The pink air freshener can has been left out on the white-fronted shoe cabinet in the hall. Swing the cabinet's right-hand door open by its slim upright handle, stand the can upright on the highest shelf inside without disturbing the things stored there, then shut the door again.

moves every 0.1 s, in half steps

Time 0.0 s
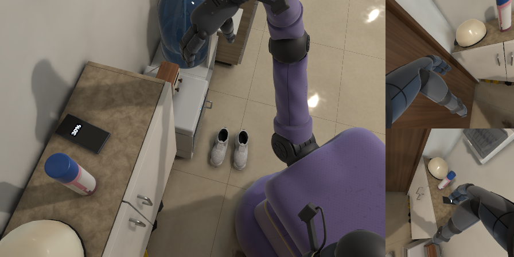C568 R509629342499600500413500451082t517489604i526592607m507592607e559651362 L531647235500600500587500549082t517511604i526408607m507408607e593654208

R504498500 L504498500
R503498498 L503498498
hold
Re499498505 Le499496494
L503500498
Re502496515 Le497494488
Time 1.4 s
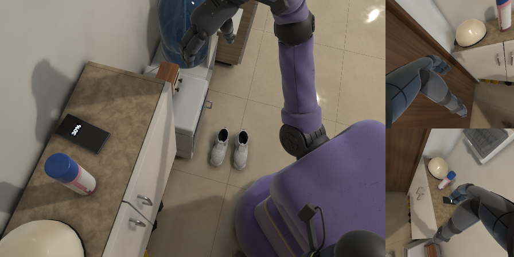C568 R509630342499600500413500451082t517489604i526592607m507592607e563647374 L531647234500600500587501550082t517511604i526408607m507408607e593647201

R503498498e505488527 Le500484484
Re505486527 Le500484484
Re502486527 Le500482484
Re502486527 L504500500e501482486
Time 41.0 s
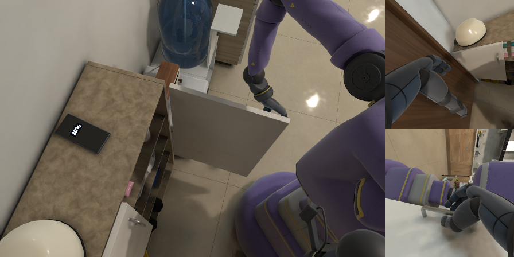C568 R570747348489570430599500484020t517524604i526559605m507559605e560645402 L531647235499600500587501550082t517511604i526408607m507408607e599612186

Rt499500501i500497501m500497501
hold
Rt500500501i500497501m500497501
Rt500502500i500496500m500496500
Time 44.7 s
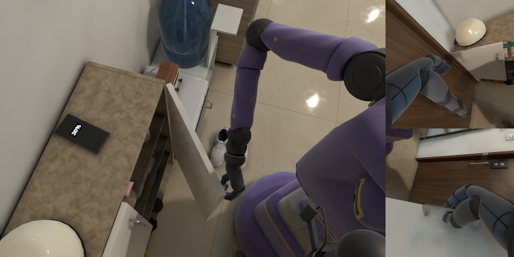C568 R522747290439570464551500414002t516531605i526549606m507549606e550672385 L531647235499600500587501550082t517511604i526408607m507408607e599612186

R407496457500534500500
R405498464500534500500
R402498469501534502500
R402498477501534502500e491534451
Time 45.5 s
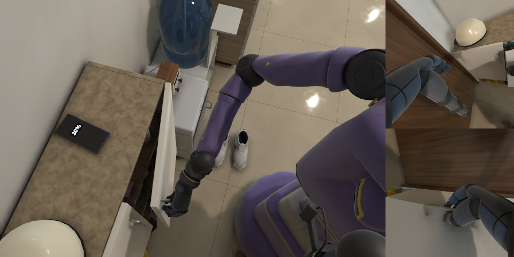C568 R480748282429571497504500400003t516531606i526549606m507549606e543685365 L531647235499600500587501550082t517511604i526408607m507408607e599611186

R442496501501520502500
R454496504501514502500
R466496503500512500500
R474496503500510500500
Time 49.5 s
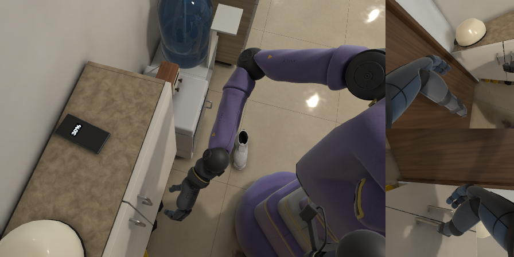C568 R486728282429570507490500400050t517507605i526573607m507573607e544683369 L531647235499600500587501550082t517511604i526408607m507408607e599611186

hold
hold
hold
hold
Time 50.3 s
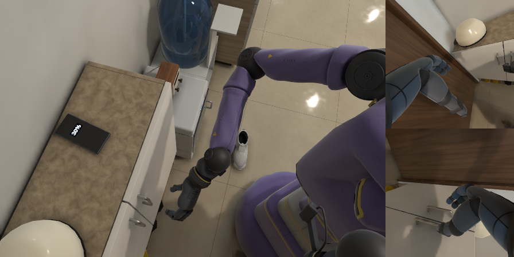C568 R486728282429570507490500400050t516507605i526573607m507573607e544683370 L531647235499600500587501550082t517511604i526408607m507408607e599611186

done
